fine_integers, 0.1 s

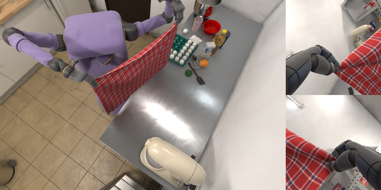R 510 -15 1421, 46 52 -72, 48 53 70, 0, tips 18 31 107, 26 45 108, 7 45 108. L 181 539 1428, 40 11 -91, -87 -25 -42, 0, tips 16 -36 106, 26 -42 107, 7 -42 107. Camera 917 150 2161, -37 9 -92, 21 98 1
51044,-1522,142116,9629,25144,10245,0,1764,3108,10663,2632,4526,10800,718,4531,10802,18071,53886,142809,-22144,16684,-3707,0,1640,-3565,10606,2632,-4172,10672,718,-4171,10671

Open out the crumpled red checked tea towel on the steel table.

51044,-1536,142129,9626,25138,10248,0,2202,6936,8489,2632,1952,9003,718,2855,9904,18056,53896,142815,-22150,16672,-3694,0,2177,-7114,8501,2632,-1909,9023,718,-2809,9923
